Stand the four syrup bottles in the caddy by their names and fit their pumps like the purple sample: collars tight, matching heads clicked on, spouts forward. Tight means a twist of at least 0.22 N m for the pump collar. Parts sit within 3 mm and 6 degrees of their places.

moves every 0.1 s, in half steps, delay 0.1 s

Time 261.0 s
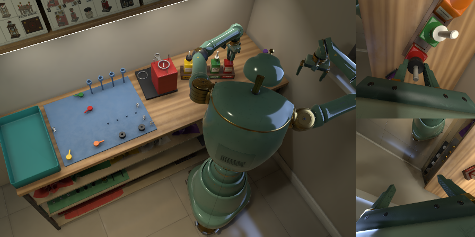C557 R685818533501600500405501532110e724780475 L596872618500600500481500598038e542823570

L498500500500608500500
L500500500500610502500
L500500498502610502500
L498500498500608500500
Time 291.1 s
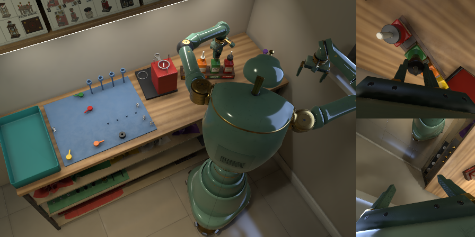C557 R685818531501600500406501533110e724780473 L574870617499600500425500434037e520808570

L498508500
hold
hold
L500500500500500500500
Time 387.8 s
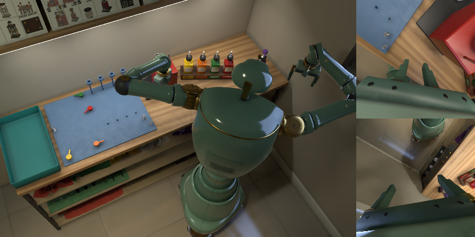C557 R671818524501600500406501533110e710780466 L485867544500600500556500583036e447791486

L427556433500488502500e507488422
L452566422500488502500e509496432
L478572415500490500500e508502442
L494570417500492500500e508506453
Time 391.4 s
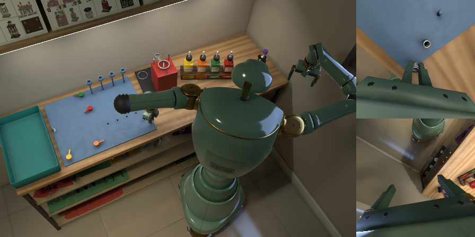C557 R671818524501600500406501533110e710780466 L473899516499600500544500590015e448796468

L483430568e499480516
L481430576e496484526
L481430578e496488530
L481430578e496492536
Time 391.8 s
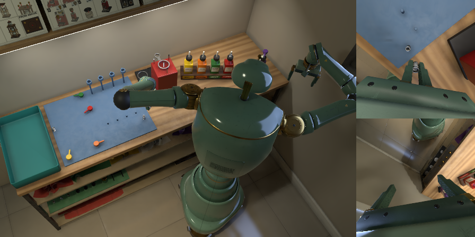C557 R671818524501600500406501533110e710780466 L469884532499600500544501590015e448792473

L481430578e496496538
L481428578e497498544
L483428576e497500544
L487428577e499504553
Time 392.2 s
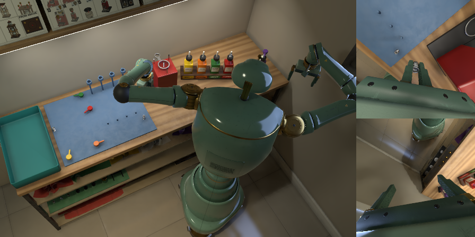C557 R671818524501600500406501533110e710780466 L464866551500600500544500590015e447791482

L495428581e499508559
L505432581
L515432581
L528434580
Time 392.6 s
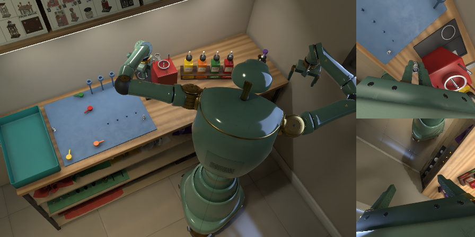C557 R671818524501600500406501533110e710780466 L465853566500600500544500590015e447793497

L543440577
L554446571
L568454566
L579462560
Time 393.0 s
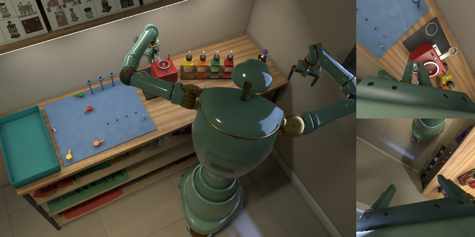C557 R671818524501600500406501533110e710780466 L479840584500600499544501590015e452801516

L587470552
L595474545
L598480540e552504573
L601486534e555492567
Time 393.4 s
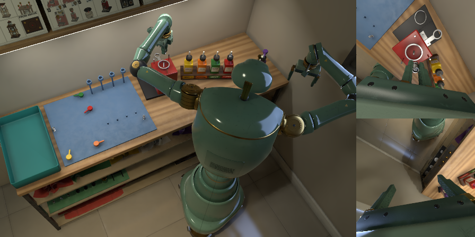C557 R671818524501600500406501533110e710780466 L497835593499600499544501590015e463806535

L602488530e556488561
L600492528e558486556
L600492528e564488555
L600490528e569490552
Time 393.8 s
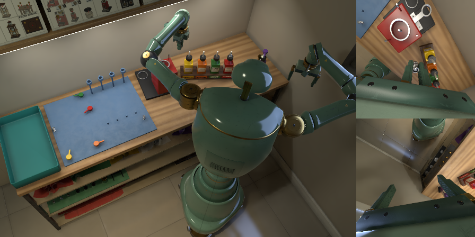C557 R671818524501600500406501533110e710780466 L520833600499600499544501590015e477803548

L602490528
L602490528
L600492528
L600492528
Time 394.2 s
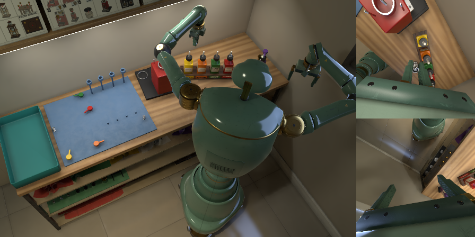C557 R671818524501600500406501533110e710780466 L545831607499600499544501590015e495800558

L600494528
L600500528
L596518527
L589538525
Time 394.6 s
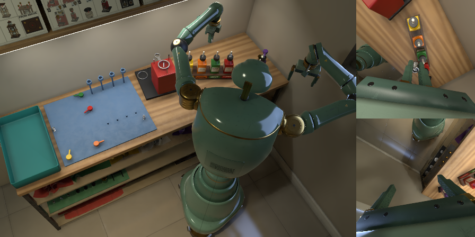C557 R671818524501600500406501533110e710780466 L564832613499600499544501590015e517799563

L568564519
L545580512
L523576507
L507558504
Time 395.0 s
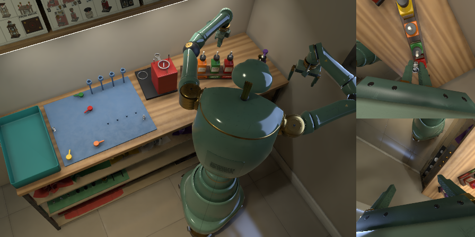C557 R671818524501600500405501533110e710780466 L576849616499600499544501590015e529807564

L500530500
L498510498
hold
L498500500
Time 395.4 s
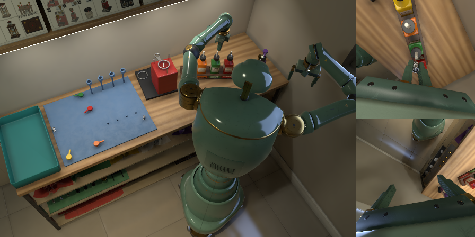C557 R671818524501600500406501533110e710780466 L576851616499600500544500590015e528810563

hold
hold
hold
L493512503
L487526505
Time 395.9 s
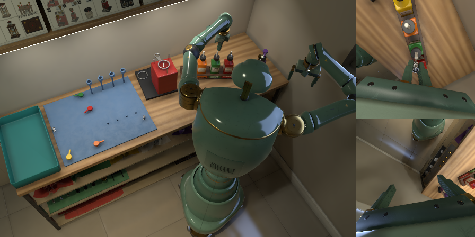C557 R671818524501600500406501533110e710780466 L576852616499600500544500590015e528810563

L489530504
L496524501
L500514500
hold
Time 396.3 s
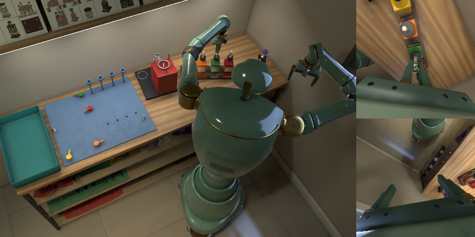C557 R671818524501600500406501533110e710780466 L574858617499600500544501590015e527813563

hold
hold
L498512500
L498526498
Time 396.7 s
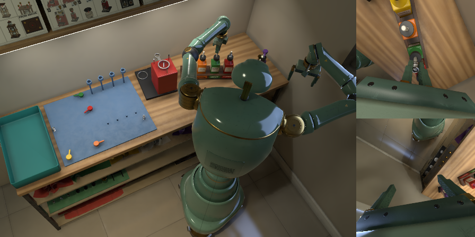C557 R671818524501600500406501533110e710780466 L574859617499600500544500590015e528814563

L500532498
L500530500
L500526500
L500522498
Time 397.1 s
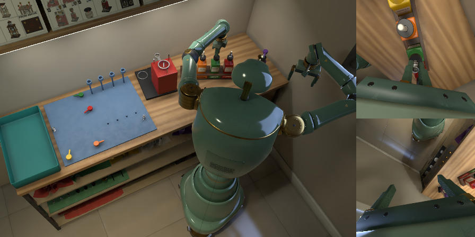C557 R671818524501600500406501533110e710780466 L574867617499600500544501590015e528818562

L498510500
hold
hold
L500500498
L500500498500500500517
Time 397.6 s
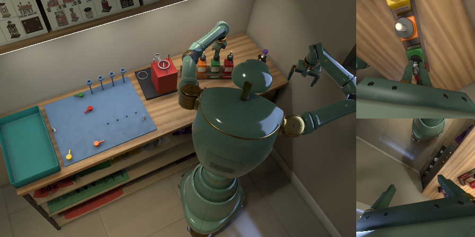C557 R671818524501600500406501533110e710780466 L574867617499600500544500590015e528818562

hold
hold
hold
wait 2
L500478500
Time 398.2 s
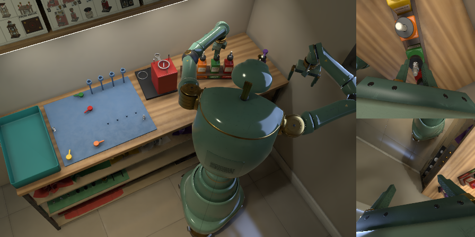C557 R671818524501600500406501533110e710780466 L574867617499600500544501590032e528819562

L498454500
L495434497
L484426490
L449440471500498500500
